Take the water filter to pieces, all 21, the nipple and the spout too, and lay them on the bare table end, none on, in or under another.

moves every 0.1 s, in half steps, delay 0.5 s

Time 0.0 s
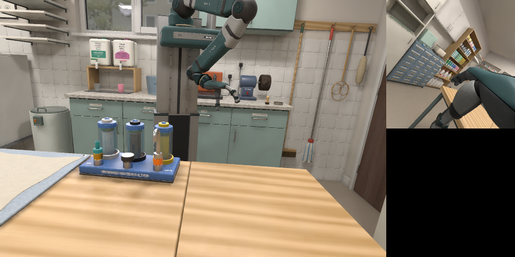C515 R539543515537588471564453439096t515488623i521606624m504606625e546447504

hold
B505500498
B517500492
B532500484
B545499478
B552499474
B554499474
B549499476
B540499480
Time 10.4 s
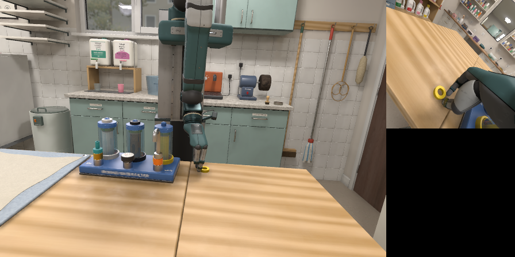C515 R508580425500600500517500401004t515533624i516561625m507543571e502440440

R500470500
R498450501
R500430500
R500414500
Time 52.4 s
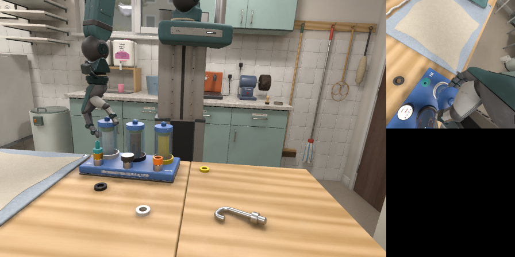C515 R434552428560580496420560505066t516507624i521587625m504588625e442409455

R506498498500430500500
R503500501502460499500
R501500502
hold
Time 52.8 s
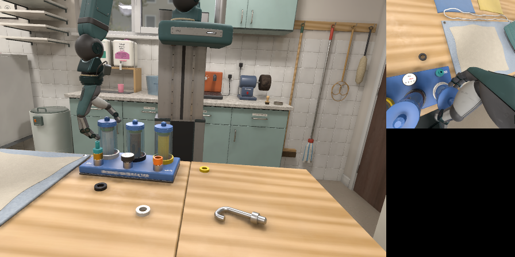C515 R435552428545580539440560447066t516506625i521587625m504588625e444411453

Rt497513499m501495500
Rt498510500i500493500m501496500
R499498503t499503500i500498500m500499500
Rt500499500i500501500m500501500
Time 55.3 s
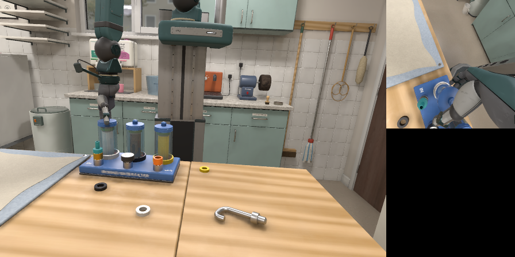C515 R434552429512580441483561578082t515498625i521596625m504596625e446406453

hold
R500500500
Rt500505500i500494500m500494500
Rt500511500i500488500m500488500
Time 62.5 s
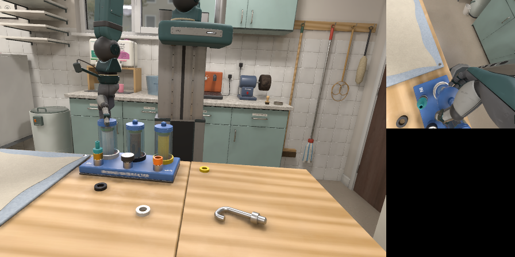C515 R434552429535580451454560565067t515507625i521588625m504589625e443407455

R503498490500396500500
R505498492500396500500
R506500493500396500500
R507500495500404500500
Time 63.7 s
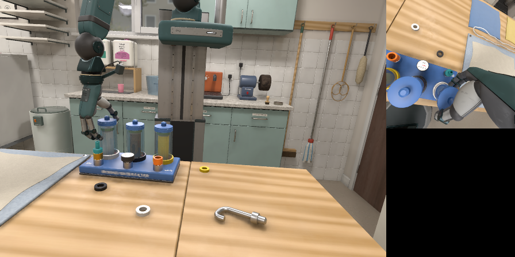C515 R435552428529580552461559430067t517506625i521588625m504589625e445411452

R498500501502506499500t500497500i500503500m500503500
R496500501502526499500t500495500i500505500m500505500
R495500504500548500500t499493500i500507500m500506500
R493500505500574500500t499495500i500504500m500504500
R494500507500594500500
R495500508500602500500
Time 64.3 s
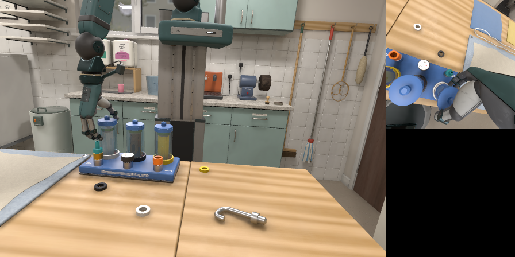C515 R435551428529580552460560430069t517505625i521589625m504590626e445411453

R497500510500602500500
R500500511500604500500
R502500510500604500500
R501500508500604500500
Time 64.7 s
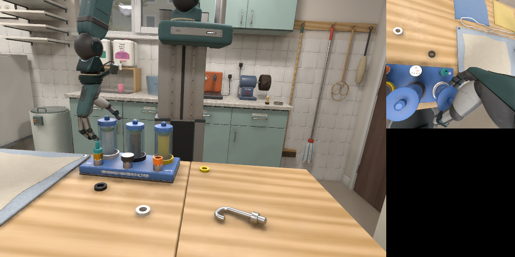C515 R435552428549580534434560454082t516498625i521596625m504595626e443410454

R503500508500602500500
R505500509500602500500
R507502508500604500500
R508502505500604500500
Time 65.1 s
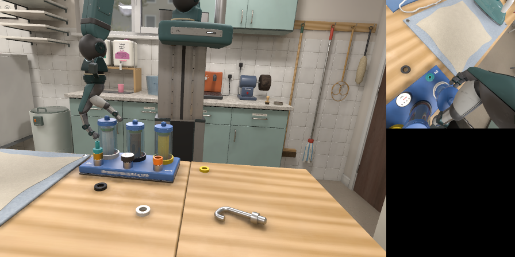C515 R434552428559580489421560514082t515498625i521595625m504596626e442408456

R510500503500600500500
R509500501500588500500
R506500500500570500500
R503500501500540500500
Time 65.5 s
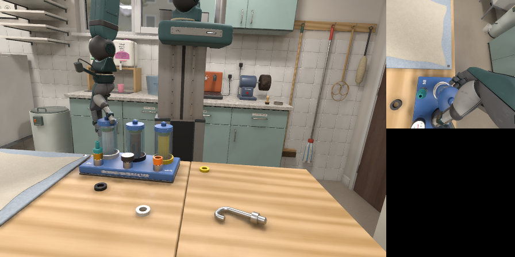C515 R434552429534580450455560566082t515498625i521595625m504596626e444406455

hold
hold
hold
Rt500510500i500488500m500489500
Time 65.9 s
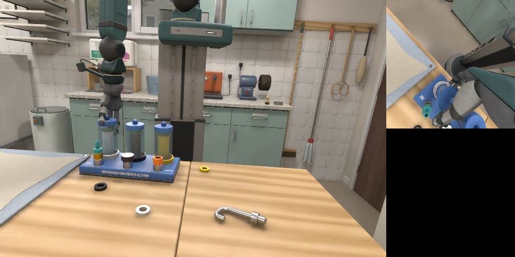C515 R435552429494579440508561579082t515498625i521595625m504596626e448406452

hold
Rt500509500i500489500m500488500
Rt500497499i500499500m500500499
Rt500502500i499497500m500499499
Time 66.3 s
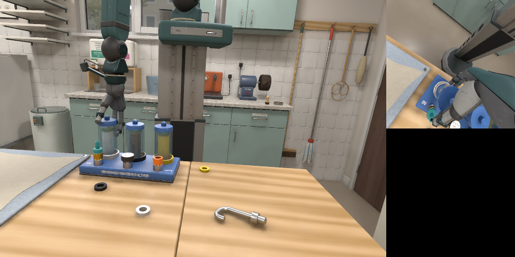C515 R434552429487579441517561578082t515498625i521595625m504596626e449406452

Rt500508500i499494500m500497499
Rt500504500i500496500m500497500
Ri500495500
R499498498500488500500t500503500i500494500
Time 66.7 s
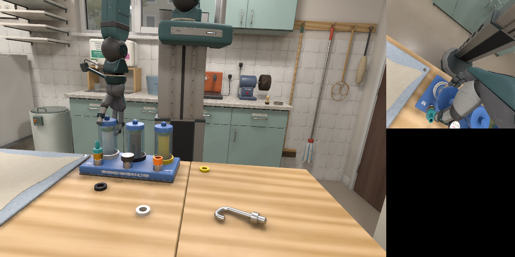C515 R435552429487580441517560578069t516505625i521589625m504590625e448406452

R497498497500466500500t500507500i500491500m500494500
R493500498500438500500t499509500
R490500497498412501500t499509500i499490500m501493499
R491498493498400501500t499511500i499489500
R493498492500398500500t499512500
R493498492498396501500
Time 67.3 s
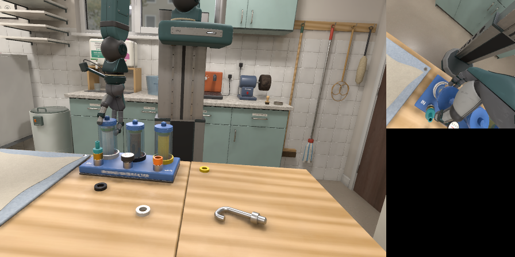C515 R435552429494580440508560580068t516506625i521589625m504589625e448406453

R495500491498396501500
R497500491498396501500
R498498490500396500500
R501498491500396500500
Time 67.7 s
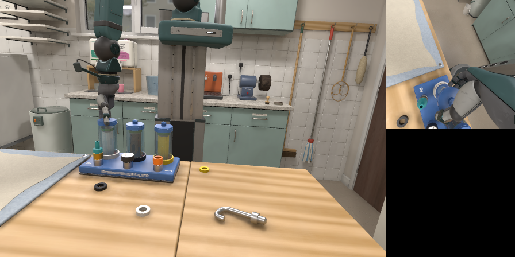C515 R434552429535580451454560565066t516507625i521588625m504589625e444407455

R503498490498396501500
R505498492500396500500
R506498493500396500500
R507500495500406500500
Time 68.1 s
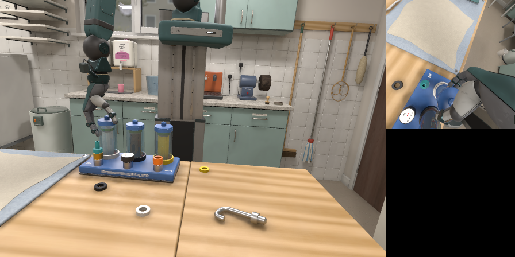C515 R434551428559580490421560513066t515506625i521587625m504588625e442408456

R506500498500420500500
R504498499500444500500
R502498499502474499500
hold
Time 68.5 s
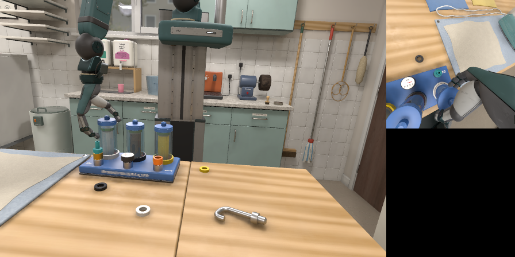C515 R435551428548580535435560453066t516506625i521587625m504588625e443410454

hold
Rt499509500i500493500m500496500
R499498503t500503500i500498500m500499500
Rt500499500i500501500m500501500
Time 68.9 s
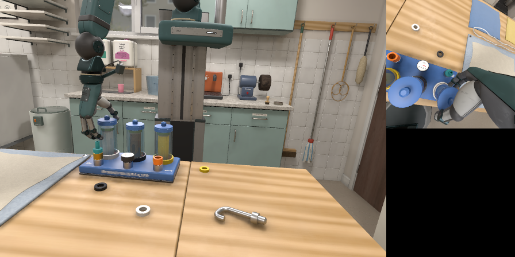C515 R435551428529580552461560430066t516506625i521587625m504588625e445411452

R498500501500504500500t500497500i500503500m500503500
R496500501500524500500t499495500i500504500m500505500
R495500504500550500500t499492500i499508500m500507500
R495500504500576500500t499495500i499505500m500505500
R494500507500594500500m500502500
R495500508500602500500
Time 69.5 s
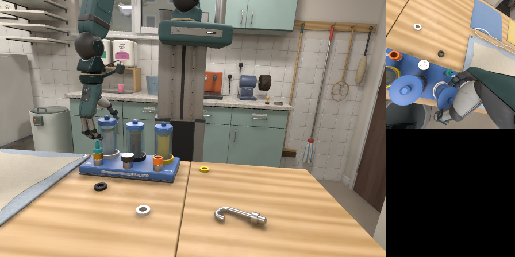C515 R435551428530580552460560430070t517504625i522589625m504589625e445411453

R497500510500604500500
R499500509500604500500
R499500509500602500500
R502500510500602500500
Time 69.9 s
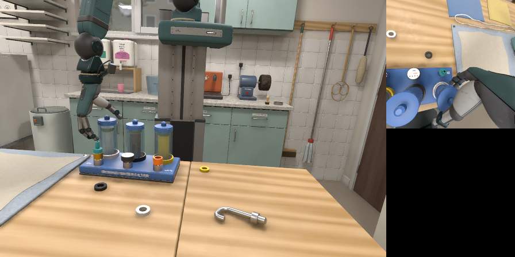C515 R435551428552580529430560461083t516498625i521596625m504596625e443410454

R503500509500604500500
R505500509500604500500
R507500506500602500500
R508500505500602500500
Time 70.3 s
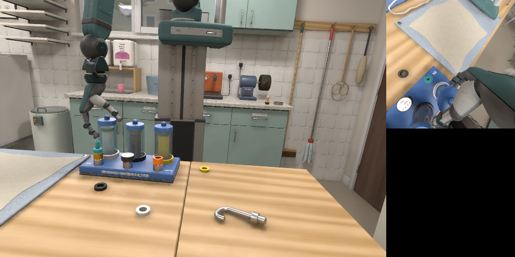C515 R434551428558580483423560522083t516498625i521596625m504595625e442408456

R510500503500602500500
R509500501500588500500
R507500502500570500500
R503500501502540499500
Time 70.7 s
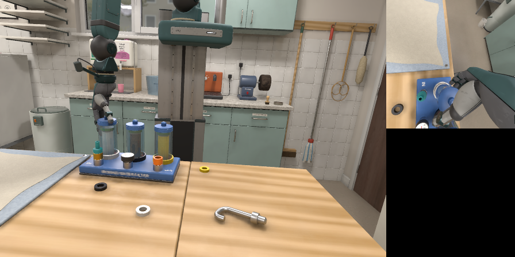C515 R434551429529580447461560569083t516498625i521596625m504595625e444406455

hold
R500500500500502500500
hold
R500500500
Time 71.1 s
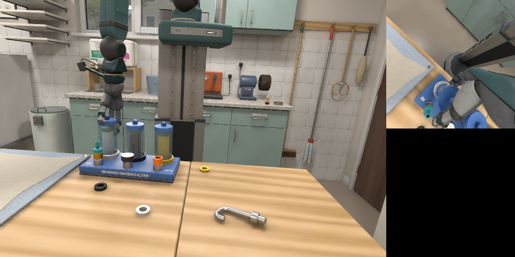C515 R435551429490579440512561578083t516498625i521596625m504595625e448406453

Rt499504500i500494500m500494500
Rt499511500i500488500m500488500
Ri500488500m500488500
Rt500509499i500502500m500501500
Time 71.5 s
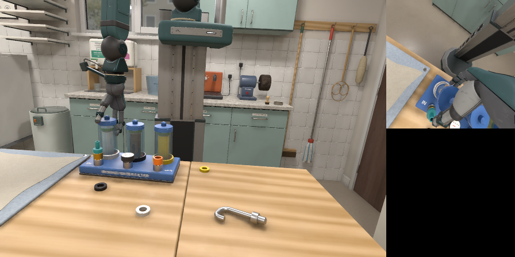C515 R435551429487580441517561578083t516498625i521596625m504595625e449406452

Rt501500500i500498500m500499500
Rt500504500i500494500m500497499
Rt500508500i500489500m500493499
Rt500511500i500489500m500493500
R499500498500496500500t500512500i500488500m500492500
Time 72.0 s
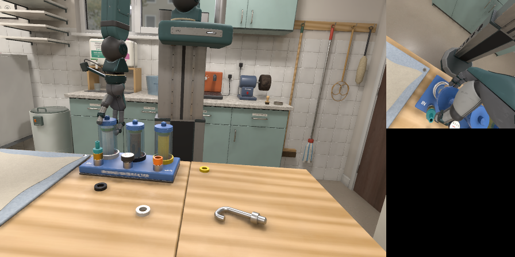C515 R435552429487580441517560578069t515505625i521589625m504589625e449406452

R497500497500476500500
R495500498498450501500t500512500
R492498496498424501500
R490498495498406501500
R491500493498398501500
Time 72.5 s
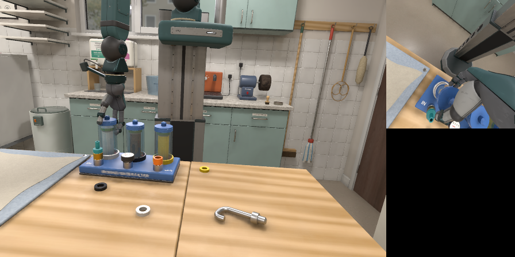C515 R435551429487580441517560578068t515506624i521589625m504589625e449406452

R493500492498396501500
R494500489498396501500
R496500489498396501500
R498500490498396501500
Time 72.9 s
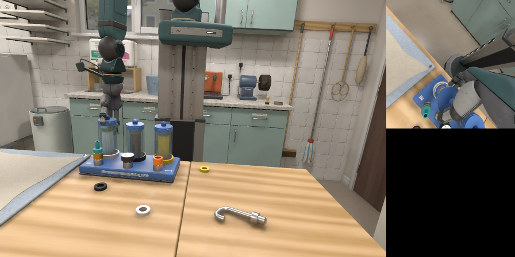C515 R434551429514580442482560578067t516507625i521589625m504589625e445406454

R500500489498396501500
R503500490500396500500
R503498490500396500500t498513499m501493499
R505500492500396500500
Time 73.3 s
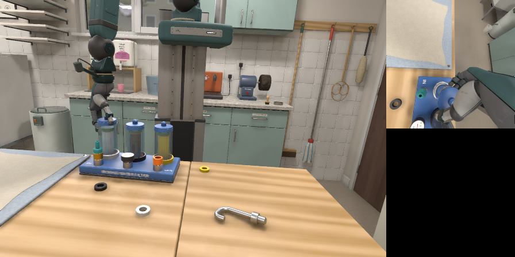C515 R434551428551580468432560542067t516506625i521588625m503589625e442407456

R506500493500400500500
R508500497500412500500
R508500497500430500500
R504500500502460499500t501512500i499491500m501494500
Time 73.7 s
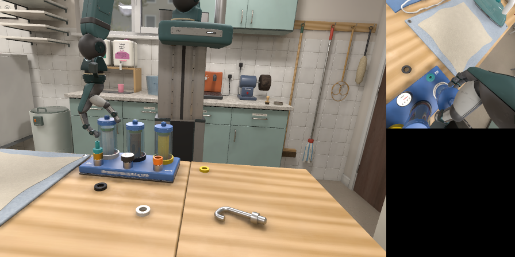C515 R435551428558580514422560481067t516506625i521588625m503588625e442409455

hold
hold
hold
R501498502t501509500i499493500m501495499
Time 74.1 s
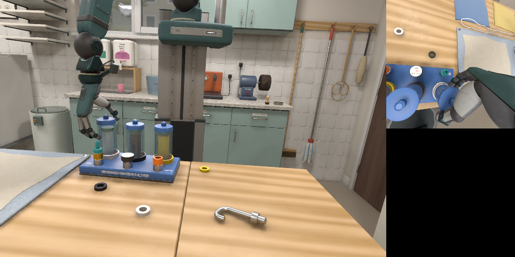C515 R435551428535580548453559435066t514506624i522587625m504588625e445411453

R503496501498500501500t500503500i500498500m500498500
R501490502486500507500t500499500i500501500m500501500
R501484504470502517500t500497500i500503500m500503500
R503482508451502529500t500494500i500506500m500506500
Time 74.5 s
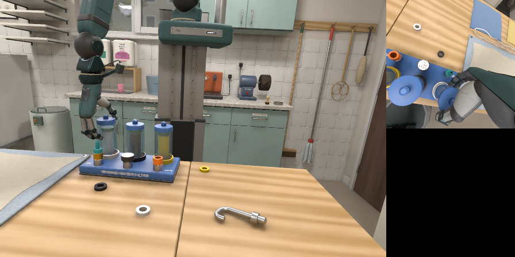C515 R435551428529580552461560430066t514506624i522587625m504588625e445411453

R505484509437502536500t500492500i500507500m500506500
R506490511444502533500
R505498509458500524500t501497500
R504504505475500513500
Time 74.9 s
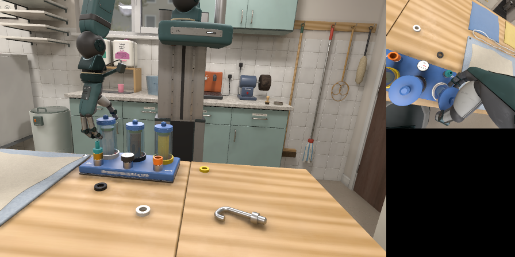C515 R435550428526585545458552426067t514506624i522588625m504589625e446406454

Ri499500500
hold
R500502500500500500500
Rt500505500i500495500m500495500
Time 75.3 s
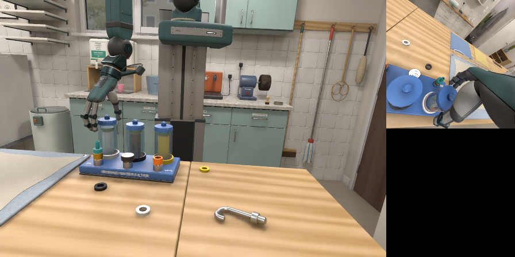C515 R435547428504600507450508414082t514498624i522595625m504595625e446406454

R500500500t500513500i500488500m500488500
Ri500488500m500488500
Rt500512500i500488500m500488500
Rt500502500i500499500m500499500
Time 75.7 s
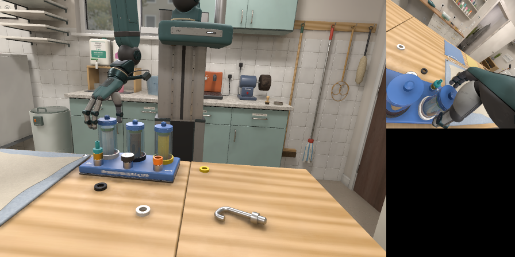C515 R435548428500600500449500414083t515498624i521595625m504595625e446407453

Rt500506500i500496500m500498500
Rt500511499i500493499m500497499
Rt501513499i500491499m500495499
Rt501513498i500490499m500495499
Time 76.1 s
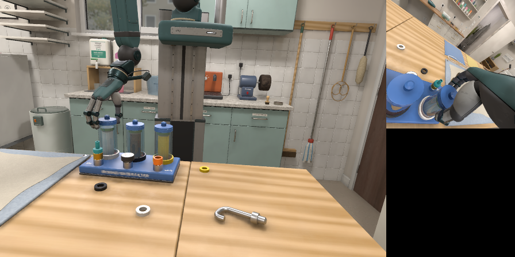C515 R435548428500600500449500414059t515509624i521584625m504584625e446407453

R498496501m500495499
R498494501
R498490501t501513499
R500490500
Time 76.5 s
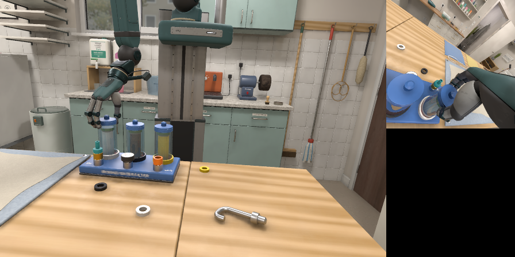C515 R435548428500600500449500414050t515514624i521580625m504580625e446407453

R500492500
hold
hold
hold
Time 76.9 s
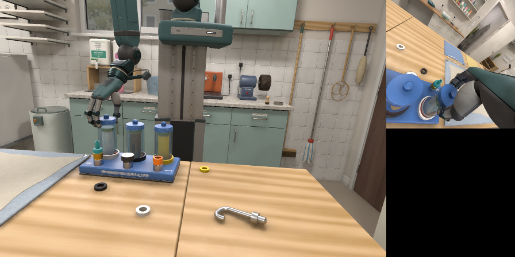C515 R435547428500600500449500414049t515515624i521579625m504579625e446406454

R500480500
R500458500
R501444502
R501436502
